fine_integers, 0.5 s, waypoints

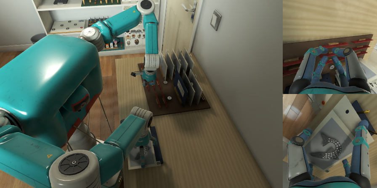R 405 -42 830, -1 0 -100, 89 46 -1, 111, tips 0 -63 123, 86 0 117, 0 62 123, -85 0 116. L 313 353 833, -16 30 -94, -94 24 24, 20, tips 0 17 123, 16 0 123, 0 -17 123, -16 0 123. Base. Camera 527 -369 1549, -22 64 -74, 94 33 0
40546,-4211,82965,-16336,-26733,148,11147,0,-6276,12339,8624,0,11659,0,6211,12328,-8505,0,11649,31324,35267,83331,-18402,24305,5250,1985,0,1671,12302,1625,0,12295,0,-1654,12281,-1640,0,12298,0,0,0

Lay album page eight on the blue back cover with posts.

41603,-585,82557,-16214,-27079,143,9661,0,-5891,12361,8887,0,11435,0,5613,12430,-8505,0,11684,31328,35273,83344,-18408,24303,5252,2030,0,1694,12312,1659,0,12309,0,-1688,12295,-1675,0,12311,-3,1,3
